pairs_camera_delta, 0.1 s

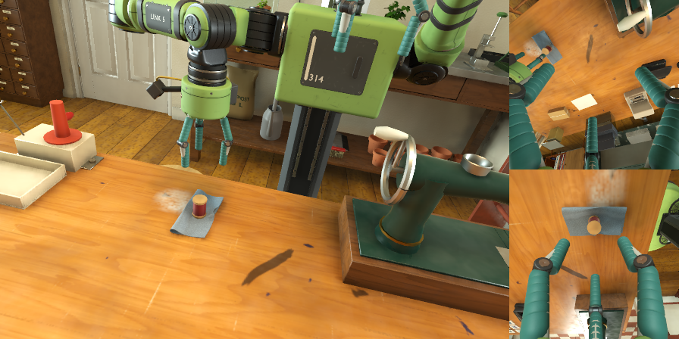R -99 -27 622, -14 84 53, -31 -54 78, 68. L 140 -163 440, -13 83 53, 98 20 -7, 102. Camera 472, 13 -83 -53

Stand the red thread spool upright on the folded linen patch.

R: position x=+1 y=-7 z=-5 rotation rx=+0.2 ry=+0.0 rz=+0.0 | L: position x=+0 y=+0 z=+0 rotation rx=+0.0 ry=-0.1 rz=+0.0
